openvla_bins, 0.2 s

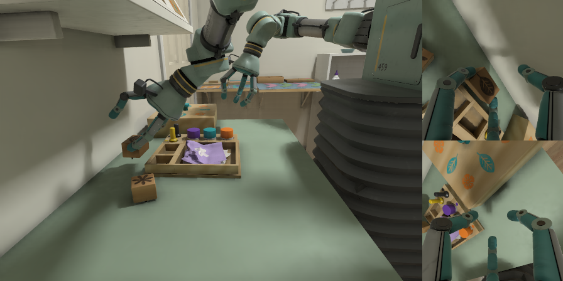R 80 -142 784, -33 91 24, 91 25 33, 60, tips 0 -38 147, 33 19 146, -33 19 146. L -179 -19 534, -73 63 27, -68 -71 -19, 82, tips 0 58 147, 39 -21 151, -39 -21 151. Base. Camera 261, -3 -94 -35

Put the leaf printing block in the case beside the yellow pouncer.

128 128 128 128 128 128 108 128 128 128 128 128 128 128 128 128 151 117 147 119 127 140 120 128 128 128 128 128 128 128 128 128 128 128 128
